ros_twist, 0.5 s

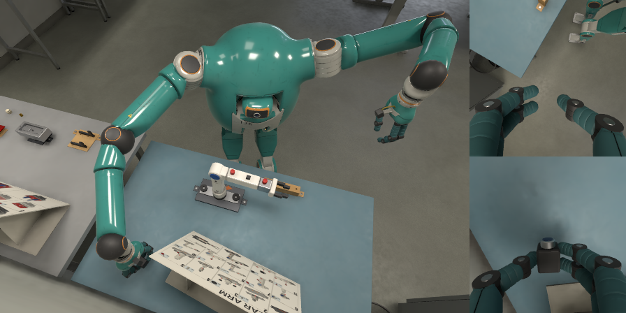R 593 -453 53, 2 0 -100, -80 60 -1, 22, tips 0 -19 144, 12 20 146, -12 20 146. L 319 373 301, -1 -1 -100, -99 -12 1, 24, tips 0 21 145, 12 -20 147, -12 -20 146. Base. Camera 767 -138 967, -52 4 -85, 10 100 -1

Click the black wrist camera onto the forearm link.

right_twist: {linear: {x: -0.015, y: 0.015, z: 0.025}, angular: {x: 0.00, y: 0.00, z: -0.15}}
right_gripper: {position: 0.007}
right_thumb: {thumb_x: 0.000, thumb_y: 0.000, thumb_z: 0.000}
right_index: {index_x: 0.000, index_y: 0.000, index_z: 0.000}
right_middle: {middle_x: 0.000, middle_y: 0.000, middle_z: 0.000}
left_twist: {linear: {x: 0.000, y: 0.000, z: 0.000}, angular: {x: 0.00, y: 0.00, z: 0.00}}
left_gripper: {position: 0.024}
left_thumb: {thumb_x: 0.000, thumb_y: 0.000, thumb_z: 0.000}
left_index: {index_x: 0.000, index_y: 0.000, index_z: 0.000}
left_middle: {middle_x: 0.000, middle_y: 0.000, middle_z: 0.000}
cmd_vel: {linear: {x: 0.000, y: 0.000}, angular: {z: 0.000}}
